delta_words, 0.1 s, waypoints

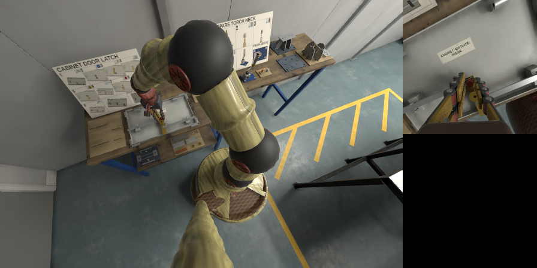R -244 702 412, 0 100 0, 100 0 -3, 20. Base. Camera 755, 0 92 40, 100 0 0

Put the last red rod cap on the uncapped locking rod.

R right 1 up 21 away 2 tipaway 0 B500500500
